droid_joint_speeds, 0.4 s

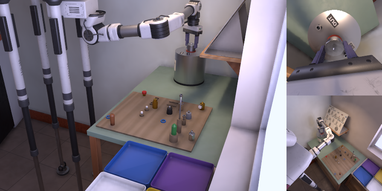R joints 17 98 -83 84 -83 98 -160, 751 252 229, 0 0 -100, -75 66 0, 57. Torso joints 665. Base. Camera 736 -1438 741, -14 88 -46, 99 16 0

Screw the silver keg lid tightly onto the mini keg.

[0.00, -0.02, -0.02, 0.01, -0.02, -0.02, 0.00, 0.61, 0.000, 0.000, 0.000, 0.000]
